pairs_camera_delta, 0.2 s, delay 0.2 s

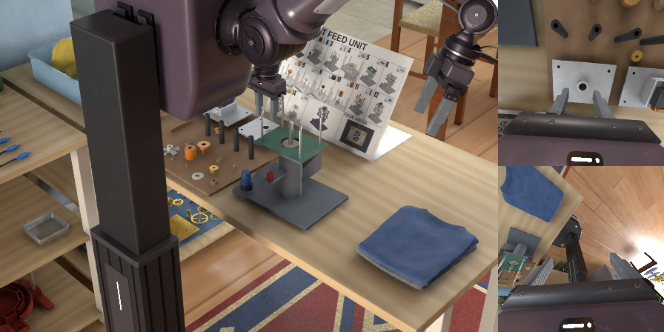R 333 -91 1412, -36 85 39, -2 41 -91, 110. L 51 -150 2158, 2 84 55, -70 -38 60, 46. Base. Camera 1914, -1 -83 -55

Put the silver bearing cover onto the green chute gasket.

R: position x=+0 y=+0 z=+0 rotation rx=+0.0 ry=+0.0 rz=+0.1 | L: position x=-2 y=+31 z=+24 | base forward=+0 left=+0 turn_left=+0.0
